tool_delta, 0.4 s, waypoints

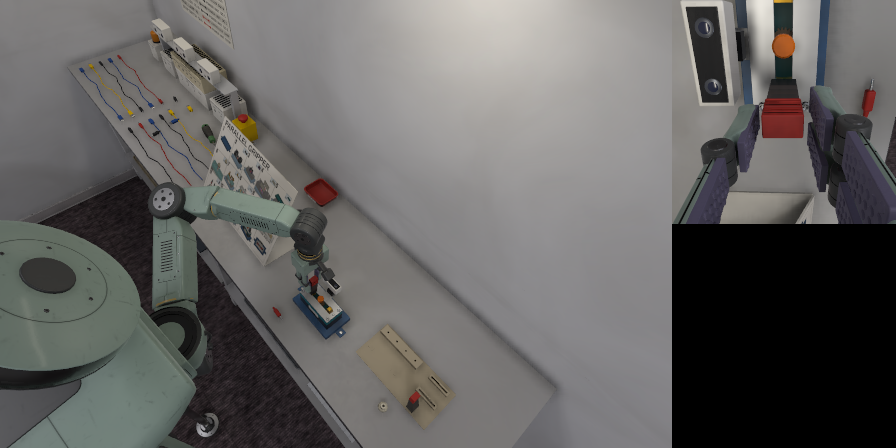R -40 955 511, 0 100 0, -77 0 -64, 34. Base. Camera 1094, 2 81 59, 100 -3 0

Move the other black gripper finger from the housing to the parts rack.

R500500539
